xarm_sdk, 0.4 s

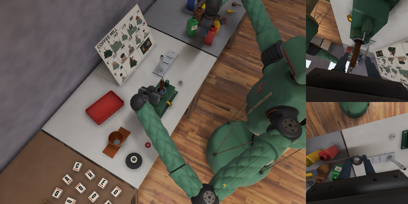R 509 -303 241, 0 0 -100, 38 93 0, 34. L 735 118 193, -31 -77 -56, 94 -32 -8, 51. Camera 691 897 1384, 4 -51 -86, -99 -15 4
right.set_servo_cartesian([508.8, -302.7, 241.4, 179.9, -0.1, 158.0])
right.set_gripper_position(259)
left.set_servo_cartesian([734.6, 117.8, 193.5, -171.9, 55.6, 77.9])
left.set_gripper_position(390)

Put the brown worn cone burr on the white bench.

right.set_servo_cartesian([508.7, -302.9, 242.1, 180.0, -0.1, 158.0])
right.set_gripper_position(3)
left.set_servo_cartesian([730.6, 110.1, 184.0, -180.0, 59.8, 68.2])
